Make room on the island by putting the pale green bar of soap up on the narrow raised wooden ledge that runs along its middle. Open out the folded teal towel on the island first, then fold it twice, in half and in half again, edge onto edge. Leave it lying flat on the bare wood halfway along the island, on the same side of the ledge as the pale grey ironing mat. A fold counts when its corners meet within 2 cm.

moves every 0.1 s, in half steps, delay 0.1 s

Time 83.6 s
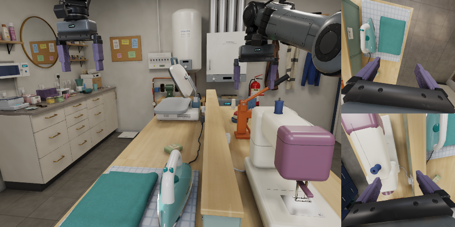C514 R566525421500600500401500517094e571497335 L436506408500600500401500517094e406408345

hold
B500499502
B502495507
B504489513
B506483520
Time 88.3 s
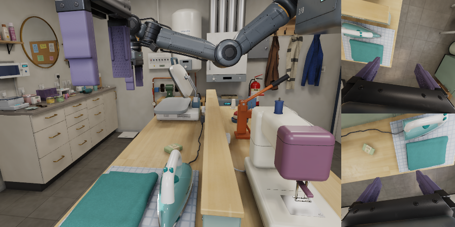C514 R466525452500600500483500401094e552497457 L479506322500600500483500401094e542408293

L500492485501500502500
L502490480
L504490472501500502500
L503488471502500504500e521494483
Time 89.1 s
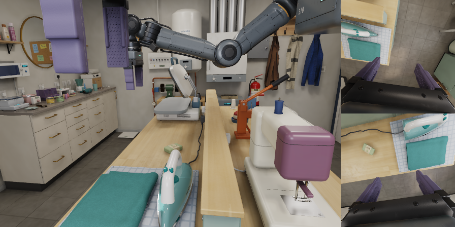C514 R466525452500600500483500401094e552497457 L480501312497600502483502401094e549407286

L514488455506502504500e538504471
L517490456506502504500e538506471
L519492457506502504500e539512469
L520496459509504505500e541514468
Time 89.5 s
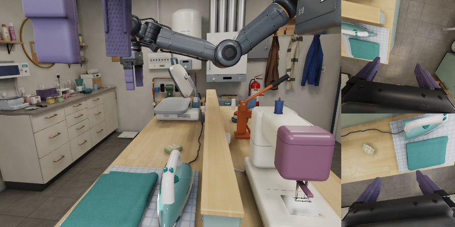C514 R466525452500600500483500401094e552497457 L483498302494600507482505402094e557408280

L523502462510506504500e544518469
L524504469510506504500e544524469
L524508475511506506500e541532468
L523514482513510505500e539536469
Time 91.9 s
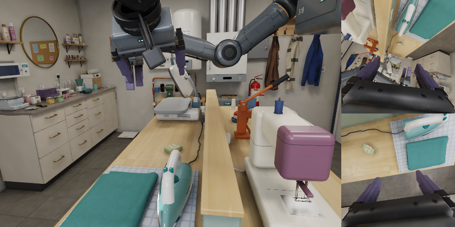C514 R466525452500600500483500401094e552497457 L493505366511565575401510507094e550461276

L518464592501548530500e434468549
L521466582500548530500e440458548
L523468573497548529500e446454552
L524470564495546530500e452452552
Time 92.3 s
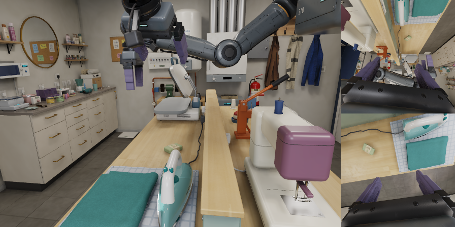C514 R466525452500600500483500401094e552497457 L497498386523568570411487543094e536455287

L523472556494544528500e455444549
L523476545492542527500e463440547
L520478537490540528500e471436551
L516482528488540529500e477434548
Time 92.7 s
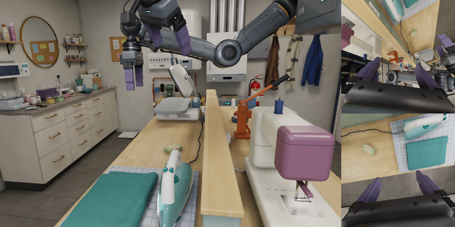C514 R466525452500600500483500401094e552497457 L502492398529576557435472571094e527443298

L513484521487538527500e484430545
L511486515486534525500e491426547
L507486508486532523500e496432543
L503486501483530522500e500436541
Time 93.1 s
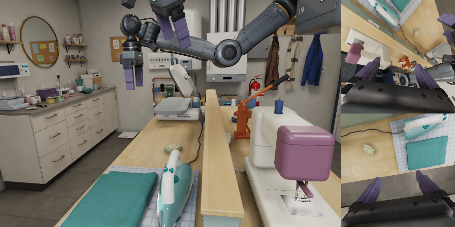C514 R466525452500600500483500401094e552497457 L505488403527587541465469588094e523427309

L499488498482526520500e503438540
L498488494484524519500e509440537
L496486491483522518500e512444534
L493486488485520517500e515448531
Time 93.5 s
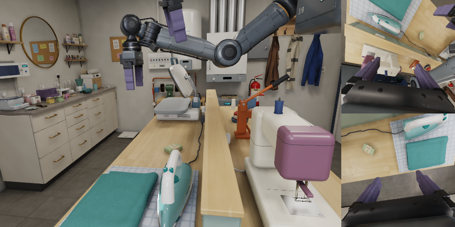C514 R466525452500600500483500401094e552497457 L505485403519595525489476597094e524414317

L490486487485518515500e516450528
L491486484486516514500e518454527
L492486486487514512500e518460523
L492488486487512512500e515466522
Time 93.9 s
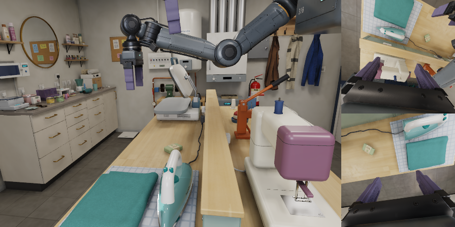C514 R466525452500600500483500401094e552497457 L504482400510599513505487599094e528403323

L491488489489510511500e514470518
L493490488490508508500e513476516
L494492490492506506500e512480513
L495492493493506505500e511484511
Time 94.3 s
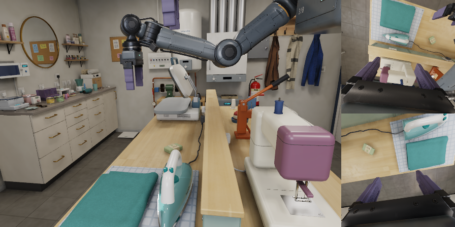C514 R466525452500600500483500401094e552497457 L502480397503600504514496599094e531396327

L495494493495504504500e507488508
L498496494
hold
hold
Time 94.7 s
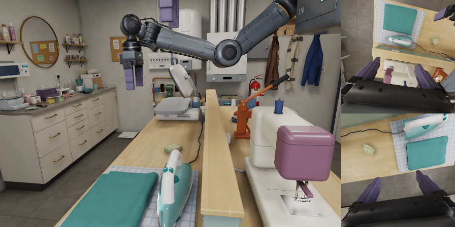C514 R466525452500600500483500401094e552497457 L501478396500600500517500599094e533393329

hold
R498500501
R494498507504496505500
R487492516509488511500
R478488526513482516500
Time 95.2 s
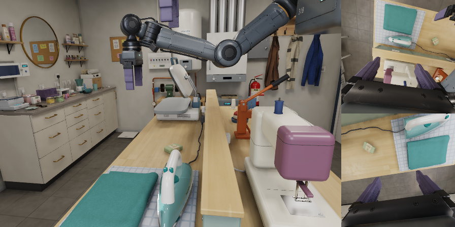C514 R465524453497600502486502401094e552497458 L501478396500600500517500599094e533393329

R471482534519474520500
R467476535525466524500
R464472534529456529500
R465470530534448529500e506506545
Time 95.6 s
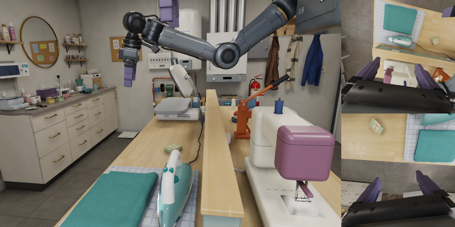C514 R457519461475595518511521403094e553499467 L501478396500600500517500599094e533393329

R470472521537440528500e504502552
R473474509541434526500e509502563
R481486491540428523500e509496574
R490506476529434518500e506484582
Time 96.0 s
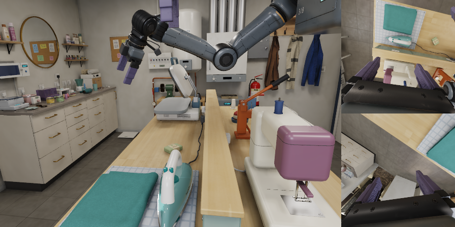C514 R452514463449582526543550425094e554499476 L501478396500600500517500599094e533393329

R496528474511452511500e501470582
R505550485496470502500e497460577
R518566501488482492500e499454576
R538582525485488480500e504452572
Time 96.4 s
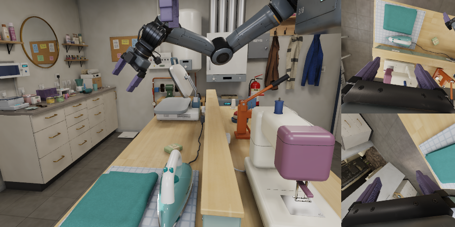C514 R452522459438577513561558446094e555493494 L501478396500600500517500599094e533393329

R556590548484496472500e509452570
R573592567486504465500e513452568
R585588582486512460500e515454563
R594576591488518460500e519458557
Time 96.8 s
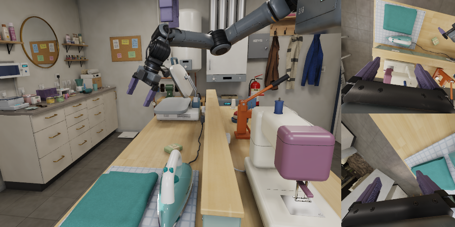C514 R467542470456590504572538442094e557483509 L501478396500600500517500599094e533393329

R597564594490522461500e521460552
R593550589491526463500e520464544
R586538579493526466500e519470535
R577526566495524472500e516476528
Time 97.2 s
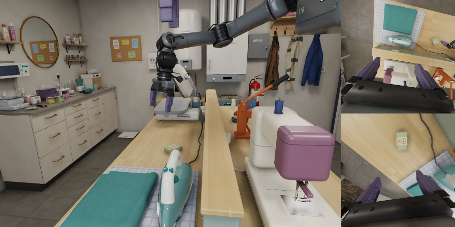C514 R488555490484599501568512428094e562474521 L501478396500600500517500599094e533393329

R561518553497520477500e513480521
R543512536498516484500e508486514
R525506520498510490500e503492507
R510502509
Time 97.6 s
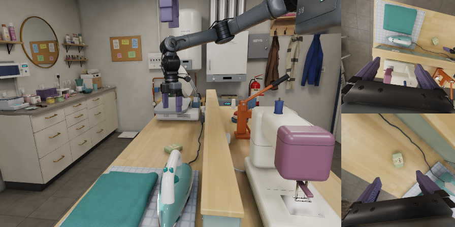C514 R501559500499600500558500419094e565470526 L501478396500600500517500599094e533393329

hold
hold
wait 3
R500506500 L500506500
R500516500e499516498 L500516500e501514502
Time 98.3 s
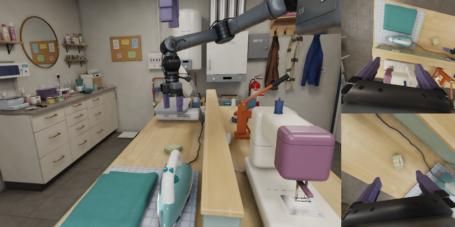C514 R501559501500600500558500419094e566470527 L501478396500600500517500599094e533393329

R500530500e500532500 L500530500e503530501
R502540499e500542500 L502540499e501542502
R500548500e499544498 L500548500e498544501
R500550500e499544498 L500552500e496546500
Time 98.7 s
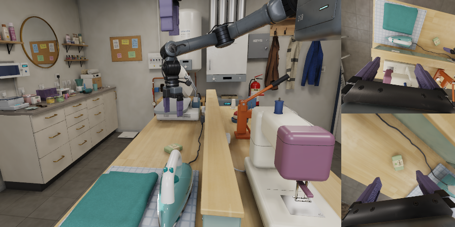C514 R501565500500600500558500419094e566476527 L501484396500600500517500599094e533399329

R500546500e499542498 L500546500e498544501
R500540500e500542500 L500540500e500540500
R500538500e500540500 L500538500e500540500
R500540500e500540500 L500540500e500540500
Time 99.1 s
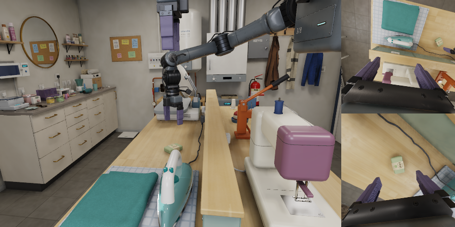C514 R501575500500600500558500419094e566485526 L501495396500600500517500599094e532409329

R500540500e500540500 L500540500e500540500
R500540500e500540500 L500540500e500540500
R500538500e500540500 L500538500e500540500
R500540500e500540500 L500540500e500540500
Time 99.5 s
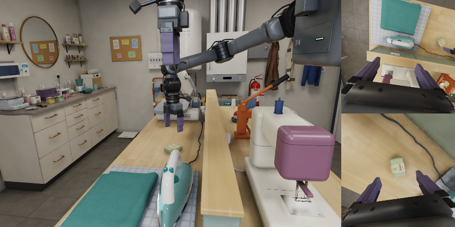C514 R501584500500600500558500419094e566494526 L501504396500600500517500599094e532418329

R500540500e500540500 L500538500e500540500
R500540500e500540500 L500540500e500540500
R500538500e500538500 L500538500e501538502
R500532500e501536502 L500532500e503534501
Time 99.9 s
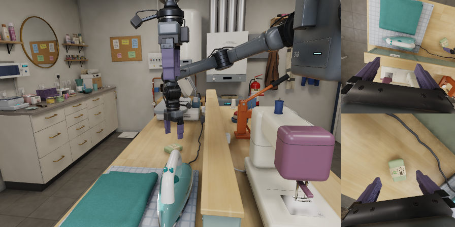C514 R501593500500600500558500419094e566503526 L501513396500600500517500599094e532427329

R500520500e501528502 L500520500e504526500
Le503514501
hold
hold
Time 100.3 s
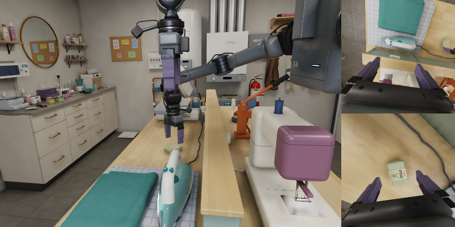C514 R501598500500600500558500419094e566509527 L501517396500600500517500599094e533433329

hold
hold
R498518501500500500496e494498496
R496534500500500500491e490498491
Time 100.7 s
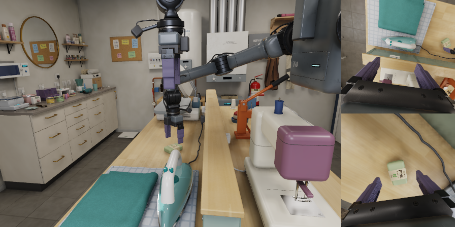C514 R501598500500600500558500419094e565509526 L501517396500600500517500599094e533432329

R496542500e488506487
R494544500500500500488
R496542500
R496534500
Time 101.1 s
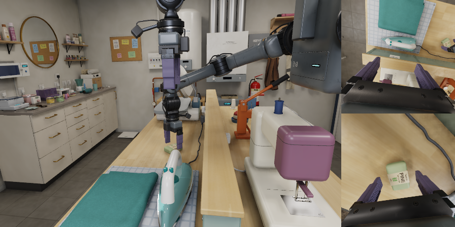C514 R500607501500600500558500419083e563510524 L501517396500600500517500599094e533433329

R498518501
hold
hold
R500500500
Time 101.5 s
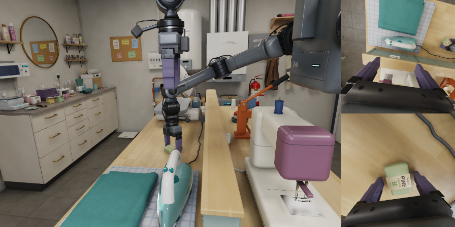C514 R500611501500600500558500419082e563512522 L501517396500600500517500599094e533432329

R499500498502502499462
hold
R500500500500500500500
hold
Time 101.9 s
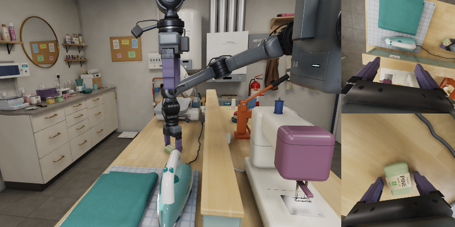C514 R499611500500600500557500418080e563512522 L501517396500600500517500599094e533432329

hold
hold
hold
hold
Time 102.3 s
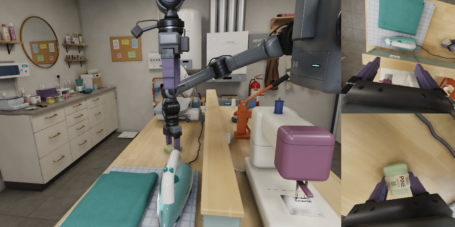C514 R500611500500600500558500418055e563512522 L501517396500600500517500599094e533432329

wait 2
R504476500 L500500500500500500489
R510446498 L500500500498500501471
R515420500e511448532
R519404499e510424535 L500500500500500500462
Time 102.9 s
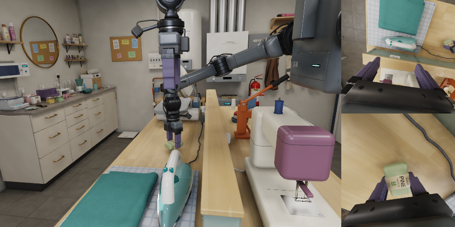C514 R501603500500600500557500418055e564510525 L501517396500600500517500599094e533432329

R523398499500494500500e511416532
R525400498500488500500e514410529
R528406499499480498500e514410523
R530412500499472498500e520414518 L500500500
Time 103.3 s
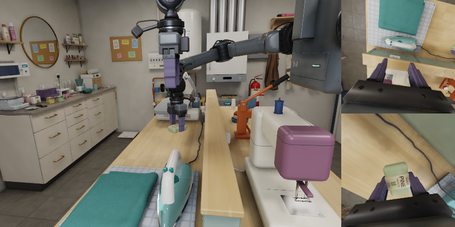C514 R506582500499600501563501422055e567492532 L501518396500600500517500599056e533432329

R528426499499468498500e521424515
R526442500499466498500e518434508
R524452501499464498500e517444504
R523458504500464500500e519454505
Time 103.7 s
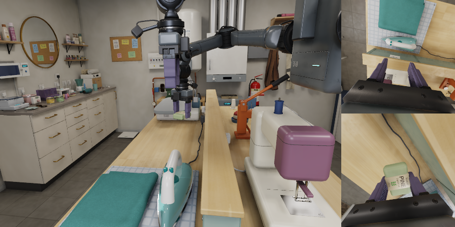C514 R513566500500600500580500440055e572476535 L501517396500600500517500599056e533432329

R521462504500464500500e522460506
R524464501500464500500e523470508
R534466499500466500500e529484514
R549472497499466498500e539492521
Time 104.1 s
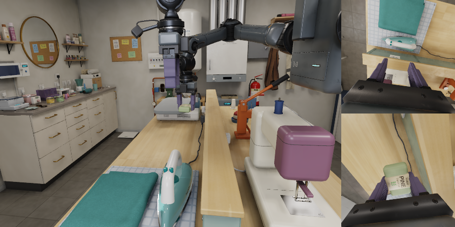C514 R518558500499600500593501464055e577467537 L501517396500600500517500599056e533432329

R571486495499472498500e549500525
R589502490500480500500e557508528
R596518487500490500500e560516530
R592526486
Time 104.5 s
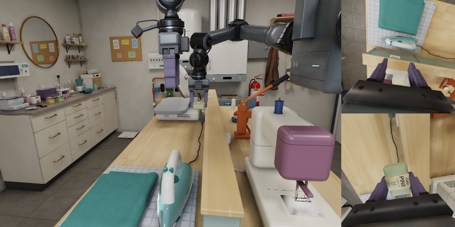C514 R535556498499600500598501482055e588467542 L501517396500600500517500599056e533432329

R575522487
R553516491
R526508496
hold
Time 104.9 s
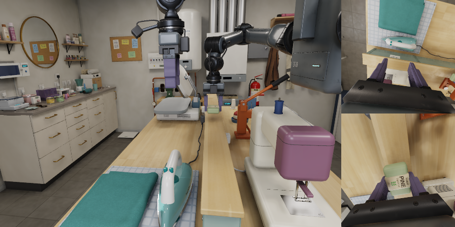C514 R549561496499600500598500483055e597472546 L501517396500600500517500599056e533433329

R500500500
hold
R500502500
R500516500500498500500
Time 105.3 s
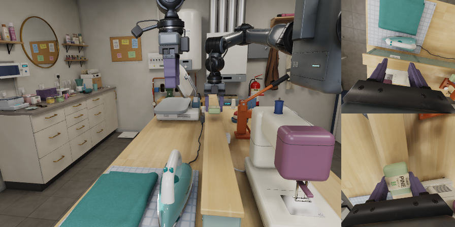C514 R550561496500600500598500483055e598472546 L501517396500600500517500599056e533432329

R501532502
R501534502
R500526500
R500514500
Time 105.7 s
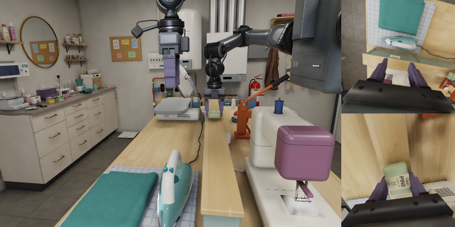C514 R550567496500600500599500483055e597474546 L501517396500600500517500599056e533432329

hold
hold
hold
R500500500499500498519
hold
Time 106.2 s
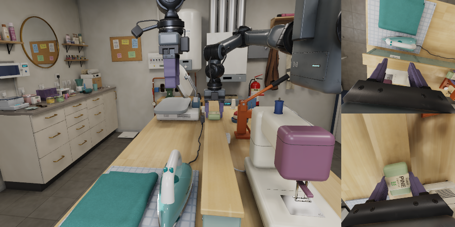C514 R550568496500600500599500483055e596475546 L501517396500600500517500599056e533432329

R500502500500500500500
hold
hold
hold
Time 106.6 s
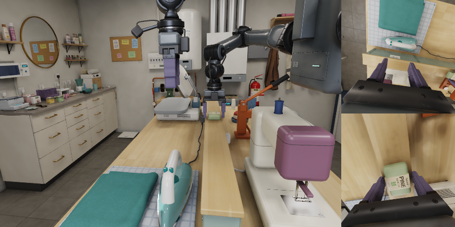C514 R550569496500600500599500483074e596475546 L501517396500600500517500599056e533432329

hold
R500498500
R500496500
R500488500500500500503
R500476500
R499460498
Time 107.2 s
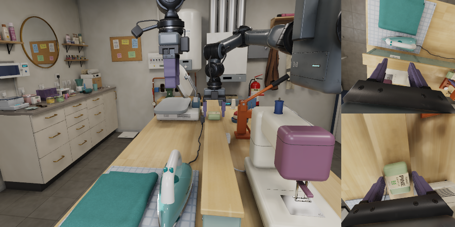C514 R550567496500600500599500483074e597474546 L501517396500600500517500599056e533432329

R499448498
R500452500e507476497
R501462502e505480496
R500478500
